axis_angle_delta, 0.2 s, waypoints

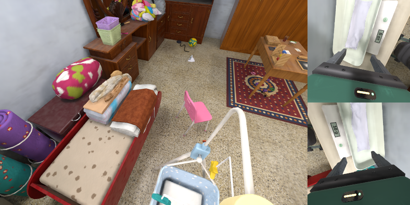R 589 -164 1089, 37 5 -93, 92 13 37, 90. L 560 49 1089, 37 5 -93, -92 -13 -37, 90. Base. Camera -408 -902 1579, 30 -58 -76, -89 -46 1

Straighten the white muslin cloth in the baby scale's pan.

done
